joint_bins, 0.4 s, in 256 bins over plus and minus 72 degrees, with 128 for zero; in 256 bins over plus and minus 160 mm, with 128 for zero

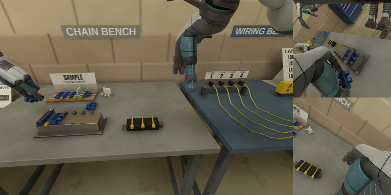R joints 145 49 -75 124 80 -97 72, 639 -124 1113, 0 0 -100, 100 0 0, 119, tips 21 -14 152, 30 130 154, 6 130 155. L joints 131 64 -82 72 126 -93 -100, 777 484 979, 27 -7 -96, 30 95 2, 33, tips 22 -20 153, 22 -93 154, 9 -54 81. Torso joints 273. Base. Camera 271 -2 1248, 87 -2 -49, -3 -100 0

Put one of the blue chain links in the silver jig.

127 128 128 128 128 128 128 255 128 128 128 128 128 128 128 128 128 130 140 125 156 115 160 174 40 128 128 128 128 128 128 128 126 127 130 128 128 128
